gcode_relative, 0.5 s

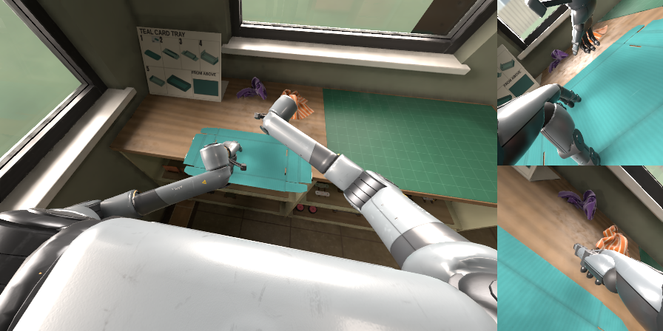R 639 -11 826, -18 0 -98, 98 0 -18, 0, tips 67 95 80, 27 81 105, 6 85 111, -16 79 106. L 474 137 817, 3 0 -100, -100 5 -3, 96, tips 17 10 122, 29 -106 123, 6 -107 124, -18 -107 121. Base. Head 10 60. Camera 114 11 1423, 49 9 -87, 17 -98 0

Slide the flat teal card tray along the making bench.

T1 G91 G1 X-6.1 Y0.0 Z-12.7
